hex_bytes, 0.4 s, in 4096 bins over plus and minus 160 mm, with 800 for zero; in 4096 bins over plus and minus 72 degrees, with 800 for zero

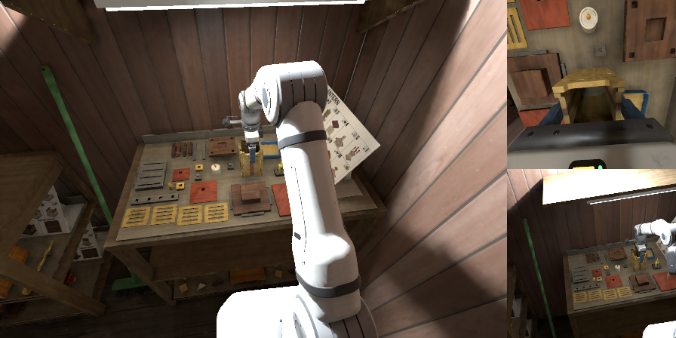R -11 597 665, -1 100 0, -13 0 99, 88. Head -6 46. Camera 722, 0 72 69, 100 0 0

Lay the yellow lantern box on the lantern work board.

80F80284F800800800431800800
